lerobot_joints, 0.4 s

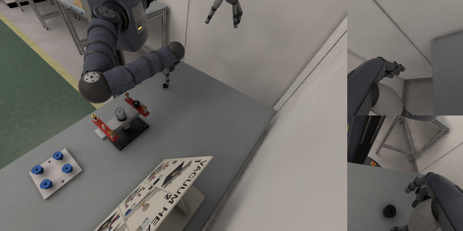R joints 67 71 -72 130 115 -74 -65, 309 -195 70, 0 0 -100, -47 88 0, 48, tips 15 5 124, 15 92 125, 6 43 75, -10 40 66, -22 39 59. L joints 111 4 -79 85 -107 98 -102, 523 -84 313, 0 0 -100, -100 0 0, 96, tips 15 12 123, 21 -106 124, 4 -106 125, -13 -107 122, -28 -104 102. Torso joints 623. Base. Camera 487 -830 587, -12 61 -78, 97 23 3
{"right_j1.pos": 67.1, "right_j2.pos": 71.0, "right_j3.pos": -72.2, "right_j4.pos": 129.8, "right_j5.pos": 114.7, "right_j6.pos": -74.1, "right_j7.pos": -64.8, "right_grip.pos": 50, "right_thumb_x.pos": 15.2, "right_thumb_y.pos": 4.6, "right_thumb_z.pos": 124.3, "right_index_x.pos": 15.5, "right_index_y.pos": 91.7, "right_index_z.pos": 125.4, "right_middle_x.pos": 5.9, "right_middle_y.pos": 43.3, "right_middle_z.pos": 74.7, "right_ring_x.pos": -10.0, "right_ring_y.pos": 40.4, "right_ring_z.pos": 66.1, "right_little_x.pos": -21.6, "right_little_y.pos": 38.7, "right_little_z.pos": 59.5, "left_j1.pos": 111.3, "left_j2.pos": 4.0, "left_j3.pos": -78.7, "left_j4.pos": 84.8, "left_j5.pos": -106.6, "left_j6.pos": 98.4, "left_j7.pos": -101.9, "left_grip.pos": 100, "left_thumb_x.pos": 15.1, "left_thumb_y.pos": 12.0, "left_thumb_z.pos": 123.1, "left_index_x.pos": 21.1, "left_index_y.pos": -105.7, "left_index_z.pos": 124.2, "left_middle_x.pos": 4.0, "left_middle_y.pos": -106.2, "left_middle_z.pos": 125.3, "left_ring_x.pos": -12.6, "left_ring_y.pos": -106.9, "left_ring_z.pos": 121.5, "left_little_x.pos": -28.1, "left_little_y.pos": -104.4, "left_little_z.pos": 102.2, "t1.pos": 622.6, "forward.pos": 0.0, "left.pos": 0.0, "turn_left.pos": 0.0}

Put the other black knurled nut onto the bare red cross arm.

{"right_j1.pos": 65.8, "right_j2.pos": 70.9, "right_j3.pos": -72.9, "right_j4.pos": 129.8, "right_j5.pos": 113.3, "right_j6.pos": -73.0, "right_j7.pos": -65.5, "right_grip.pos": 32, "right_thumb_x.pos": 15.1, "right_thumb_y.pos": 15.8, "right_thumb_z.pos": 124.3, "right_index_x.pos": 15.5, "right_index_y.pos": 80.3, "right_index_z.pos": 125.6, "right_middle_x.pos": 5.9, "right_middle_y.pos": 43.3, "right_middle_z.pos": 74.6, "right_ring_x.pos": -10.1, "right_ring_y.pos": 40.4, "right_ring_z.pos": 65.5, "right_little_x.pos": -21.3, "right_little_y.pos": 38.7, "right_little_z.pos": 59.4, "left_j1.pos": 111.4, "left_j2.pos": 4.0, "left_j3.pos": -78.7, "left_j4.pos": 84.8, "left_j5.pos": -106.6, "left_j6.pos": 98.4, "left_j7.pos": -101.9, "left_grip.pos": 100, "left_thumb_x.pos": 15.0, "left_thumb_y.pos": 12.0, "left_thumb_z.pos": 123.1, "left_index_x.pos": 21.1, "left_index_y.pos": -105.7, "left_index_z.pos": 124.2, "left_middle_x.pos": 3.9, "left_middle_y.pos": -106.2, "left_middle_z.pos": 125.3, "left_ring_x.pos": -12.6, "left_ring_y.pos": -106.9, "left_ring_z.pos": 121.5, "left_little_x.pos": -28.2, "left_little_y.pos": -104.4, "left_little_z.pos": 102.2, "t1.pos": 622.6, "forward.pos": 0.0, "left.pos": 0.0, "turn_left.pos": 0.0}
